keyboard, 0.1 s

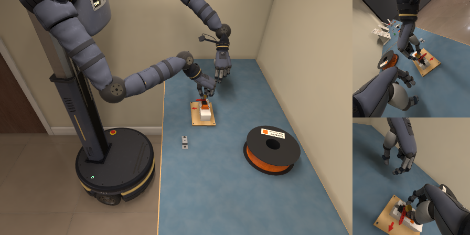R 140 641 813, 0 100 0, 100 0 4, 0, tips 8 36 124, 23 58 125, 7 45 69, -10 41 61, -22 41 56. L 211 627 937, 0 100 0, 2 0 100, 26, tips 15 -27 125, 24 -67 126, 7 -68 125, -10 -40 66, -22 -39 59. Base. Camera 729, 1 69 72, 100 -1 0

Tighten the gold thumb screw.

R> x1 thumb 1 0 -1
